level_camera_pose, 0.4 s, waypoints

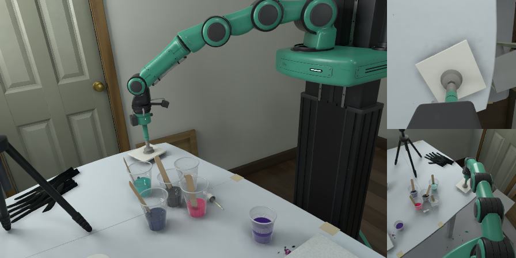R -213 502 977, 0 100 0, -43 0 90, 0. Camera 513, -3 39 92, 100 8 0
R447625494500600500457500590000

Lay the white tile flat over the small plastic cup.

R470594485500600500457500590000
